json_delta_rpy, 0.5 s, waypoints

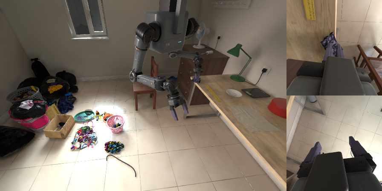R 445 -250 1013, 57 0 -82, 0 -100 0, 94. L 66 540 873, 9 11 -99, -63 -77 -14, 16. Base. Camera 762 -790 1607, -65 47 -60, 59 81 0

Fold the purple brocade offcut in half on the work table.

{"right": {"position": {"x": 0.2, "y": 0.0, "z": -0.5}}, "left": {"position": {"x": -10.8, "y": 16.8, "z": -5.6}, "rotation": {"roll": -2.0, "pitch": 1.5, "yaw": 13.3}}, "base": {"forward": 0.5, "left": 0.3, "turn_left": 0.0}}
